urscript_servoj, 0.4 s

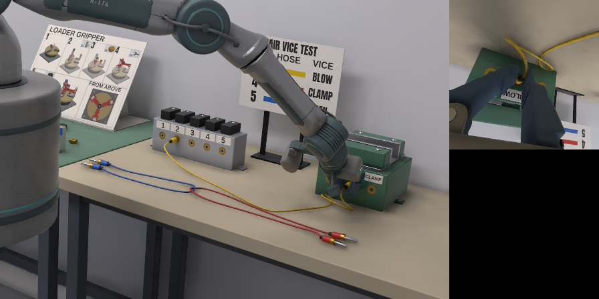R joints 36 91 42 -104 -34 71, 786 -386 46, 73 13 -67, -18 98 0, 12. Torso joints 415. Camera -697 -1135 607, 76 58 -29, 62 -78 9
servoj([0.6322, 1.5937, 0.7300, -1.8077, -0.5912, 1.2345])
rq_move(220)
set_torso([0.415])

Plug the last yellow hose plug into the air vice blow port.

servoj([0.6337, 1.5933, 0.7305, -1.8149, -0.5989, 1.2348])
rq_move(186)
